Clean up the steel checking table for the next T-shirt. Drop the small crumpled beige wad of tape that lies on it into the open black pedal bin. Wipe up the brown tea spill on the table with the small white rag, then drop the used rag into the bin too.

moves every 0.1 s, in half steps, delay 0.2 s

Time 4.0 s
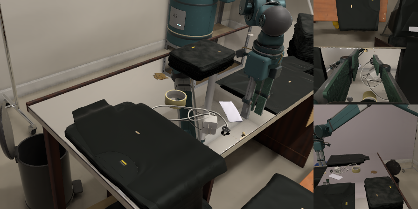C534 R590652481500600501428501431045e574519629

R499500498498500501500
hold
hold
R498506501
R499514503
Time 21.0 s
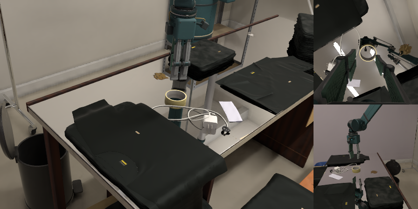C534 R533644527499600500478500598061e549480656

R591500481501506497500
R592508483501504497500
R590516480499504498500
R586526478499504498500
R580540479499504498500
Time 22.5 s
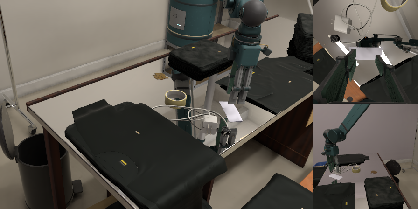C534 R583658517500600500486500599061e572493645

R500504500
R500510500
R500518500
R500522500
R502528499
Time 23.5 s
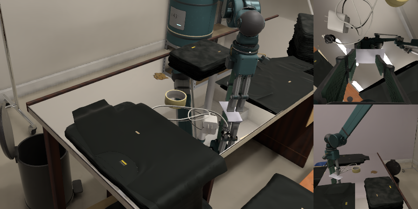C534 R584669517500600500486500599061e572499641

R502516499
R502512499
R500506500
R500502500
hold
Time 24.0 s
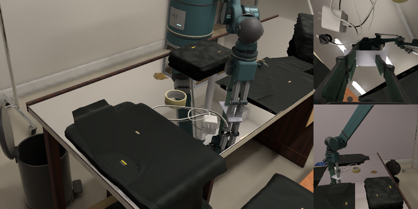C534 R584673517500600500486500599061e572501639

hold
hold
R500504500500500500494
R500504500500500500490
R500506500
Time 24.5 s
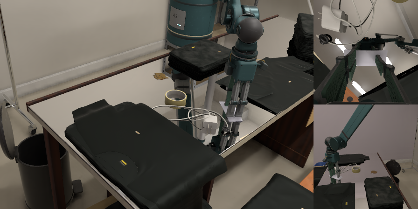C534 R584673517500600500486500599061e572501639

hold
hold
R500508500500500500496
hold
R500508500500500500497
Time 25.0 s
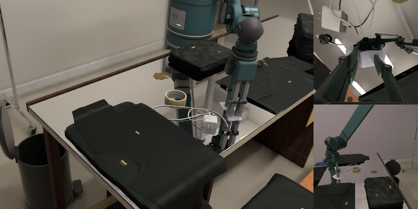C534 R584673517500600500486500599048e572501639

hold
R499508498500500500497
hold
R500508500500500500496
hold
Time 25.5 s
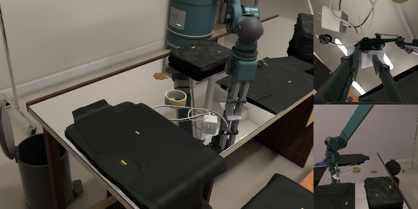C534 R584673517500600500486500599042e572501639

hold
hold
R499508498500500500496
hold
R500508500500500500497
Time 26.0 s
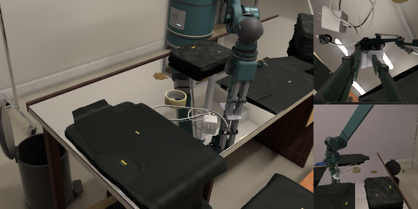C534 R584673517500600500486500599035e572501639

hold
R500508500500500500497
hold
hold
R501508497
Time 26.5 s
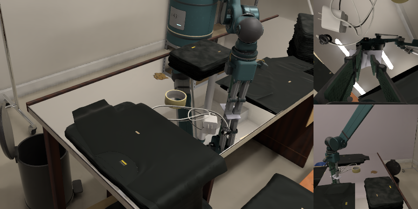C534 R584673517500600500486500599029e572501639

R502508499500500500497
R500508500500500500497
R500508500500500500497
R500508500500500500490
R500508500500500500505
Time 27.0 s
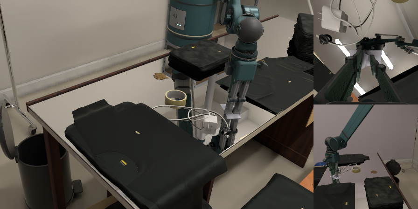C534 R584673517500600500486500599023e572501639

R500506500500500500510
R500506500500500500505
hold
hold
hold
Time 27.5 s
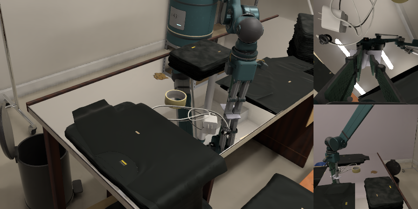C534 R584673517500600500486500599021e572501639

hold
hold
hold
hold
hold
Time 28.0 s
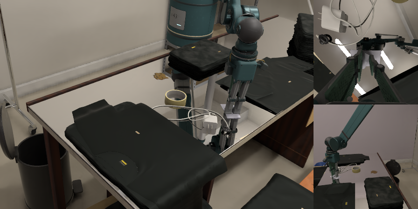C534 R584673517500600500486500599021e572501639

hold
hold
hold
hold
hold
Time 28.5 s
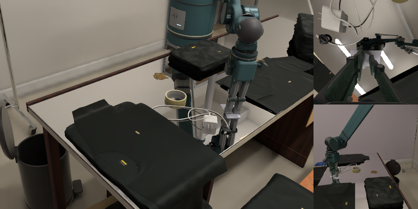C534 R584673517500600500486500599021e572501639

hold
hold
hold
hold
hold
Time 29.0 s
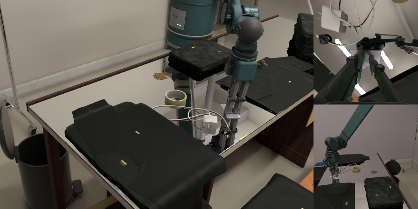C534 R584673517500600500486500599021e572501639

hold
hold
hold
hold
hold
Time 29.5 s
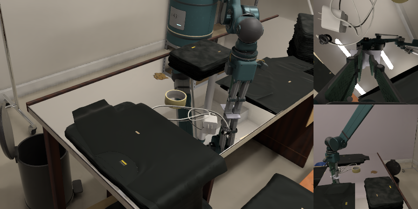C534 R584673517500600500486500599021e572501639

hold
hold
hold
hold
hold
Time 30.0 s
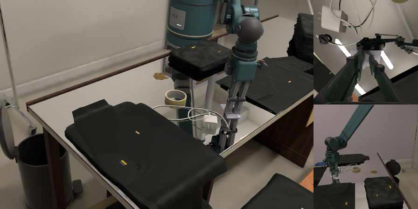C534 R584673517500600500486500599021e572501639

hold
hold
hold
hold
hold
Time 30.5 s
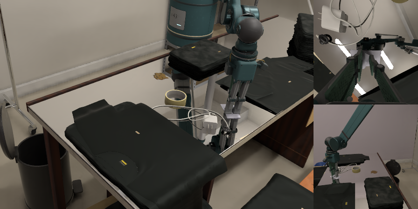C534 R584673517500600500486500599021e572501639

hold
hold
hold
hold
hold
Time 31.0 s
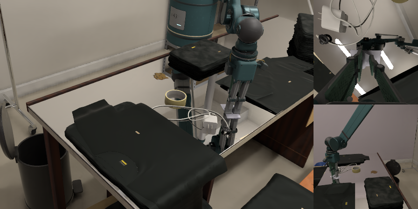C534 R584673517500600500486500599021e572501639

hold
hold
hold
hold
hold
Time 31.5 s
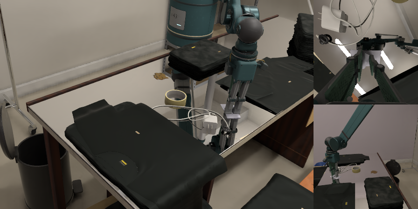C534 R584673517500600500486500599021e572501639

hold
hold
hold
hold
hold
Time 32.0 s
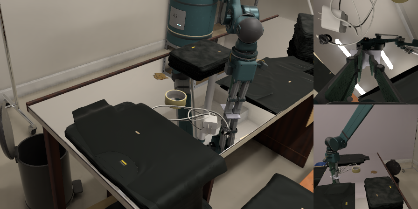C534 R584673517500600500486500599021e572501639

hold
R502506499500500500496
R500508500
hold
R499508498
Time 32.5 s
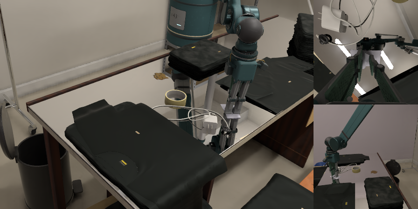C534 R584673517500600500486500599021e572501639

hold
hold
hold
hold
hold
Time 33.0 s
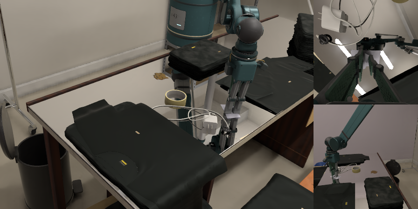C534 R584673517500600500486500599017e572501639

hold
hold
hold
hold
hold
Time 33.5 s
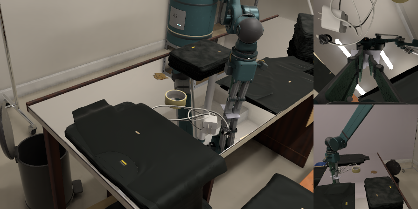C534 R584673517500600500486500599017e572501639

hold
hold
hold
hold
hold
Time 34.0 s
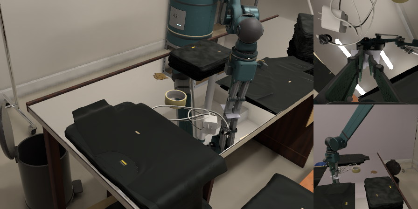C534 R584673517500600500486500599017e572501639

hold
hold
hold
hold
hold
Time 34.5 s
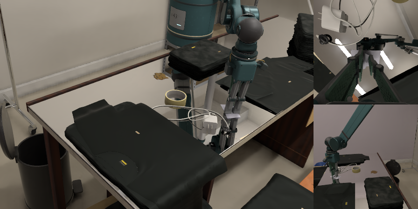C534 R584673517500600500486500599017e572501639

hold
hold
hold
hold
hold
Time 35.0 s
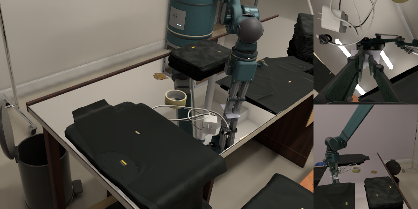C534 R584673517500600500486500599017e572501639

hold
hold
hold
hold
hold
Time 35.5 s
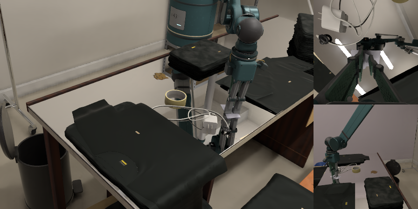C534 R584673517500600500486500599017e572501639

hold
hold
hold
hold
hold
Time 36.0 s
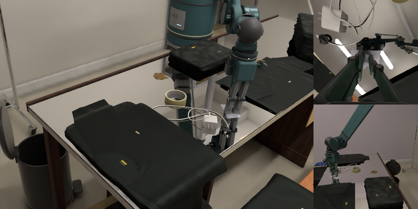C534 R584673517500600500486500599017e572501639

hold
hold
hold
hold
hold
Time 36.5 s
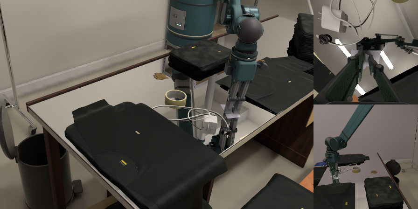C534 R584673517500600500486500599017e572501639

hold
hold
hold
hold
hold
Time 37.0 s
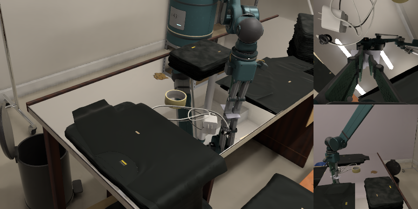C534 R584673517500600500486500599017e572501639

hold
R500508500500500500496
hold
hold
R499508498
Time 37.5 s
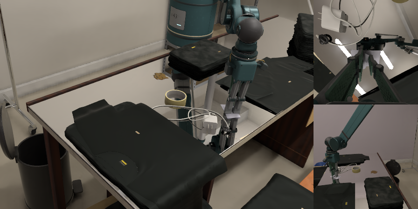C534 R584673517500600500486500599017e572501639

hold
hold
hold
hold
hold
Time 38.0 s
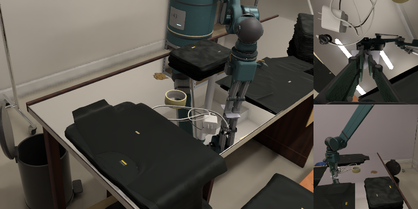C534 R584673517500600500486500599013e572501639

hold
hold
hold
hold
hold
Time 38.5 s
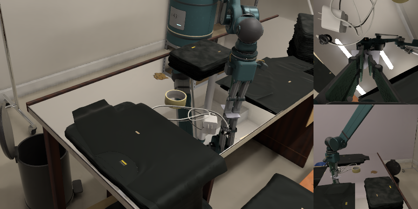C534 R584673517500600500486500599013e572501639

hold
hold
hold
hold
hold
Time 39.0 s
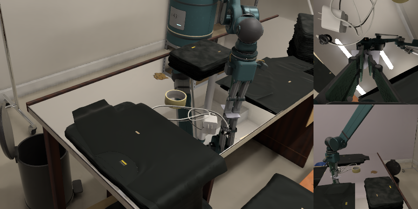C534 R584673517500600500486500599013e572501639

hold
hold
hold
hold
hold
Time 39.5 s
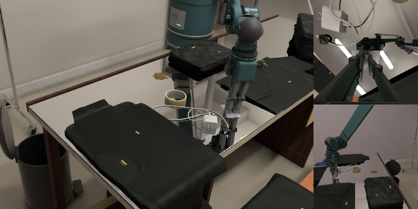C534 R584673517500600500486500599013e572501639

hold
hold
hold
hold
hold
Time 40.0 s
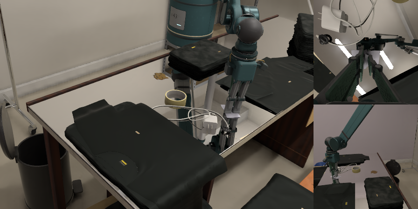C534 R584673517500600500486500599013e572501639

hold
hold
hold
hold
hold
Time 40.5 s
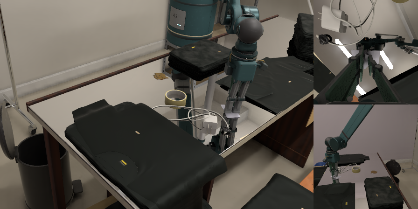C534 R584673517500600500486500599013e572501639

hold
hold
hold
hold
hold
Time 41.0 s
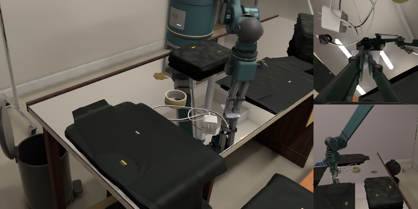C534 R584673517500600500486500599013e572501639

hold
hold
hold
hold
hold
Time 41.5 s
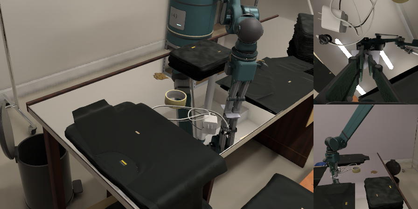C534 R584673517500600500486500599013e572501639

hold
hold
hold
hold
hold
